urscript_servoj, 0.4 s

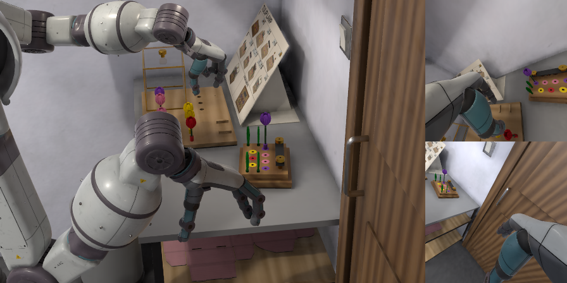R joints 17 1 38 141 22 -114 -24, 418 -406 257, 0 0 -100, 100 0 0, 119, tips 21 -13 152, 30 130 154, 6 130 155. L joints 56 45 -53 110 24 -91 55, 694 250 221, -2 20 -98, -98 -19 -2, 29, tips 22 -24 153, 22 -92 155, 9 -55 92. Torso joints 553. Base. Camera -42 -1424 1068, 36 80 -49, 90 -42 -3
servoj([0.2886, 0.0200, 0.6686, 2.4531, 0.3760, -1.9957, -0.4260]) # right
rq_move(0) # right
set_thumb([0.021, -0.013, 0.152]) # right
set_index([0.030, 0.130, 0.154]) # right
set_middle([0.006, 0.130, 0.155]) # right
servoj([0.9745, 0.7830, -0.9244, 1.9220, 0.4108, -1.5940, 0.9561]) # left
rq_move(192) # left
set_thumb([0.022, -0.024, 0.153]) # left
set_index([0.022, -0.092, 0.155]) # left
set_middle([0.009, -0.055, 0.092]) # left
set_torso([0.553])
set_base([0.000, 0.000, 0.0000])

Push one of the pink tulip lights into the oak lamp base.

servoj([0.2886, 0.0211, 0.6665, 2.4523, 0.3734, -1.9954, -0.4261]) # right
servoj([0.8215, 1.0061, -0.8728, 2.0859, 0.4472, -1.5006, 1.0062]) # left
set_thumb([0.022, -0.023, 0.153]) # left
set_index([0.021, -0.092, 0.154]) # left
set_base([0.000, 0.000, 0.0001])
